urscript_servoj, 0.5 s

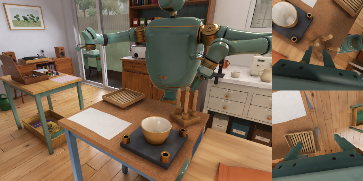R joints 69 69 -59 107 127 -124 79, 422 -383 1089, 0 0 -100, 0 -100 0, 110. L joints 53 83 -58 135 111 -76 0, 336 264 1056, 14 -38 -91, -94 -34 0, 35. Torso joints 415. Base. Camera 1102 479 1334, -75 -55 -36, -59 81 -1
servoj([1.1967, 1.2033, -1.0233, 1.8752, 2.2181, -2.1673, 1.3755]) # right
rq_move(0) # right
servoj([0.9289, 1.4446, -1.0155, 2.3477, 1.9341, -1.3316, -0.0079]) # left
rq_move(173) # left
set_torso([0.415])
set_base([0.000, 0.000, 0.0000])

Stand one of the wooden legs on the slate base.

servoj([0.8976, 1.4024, -1.0376, 2.3330, 1.8604, -1.3081, 0.0096]) # left
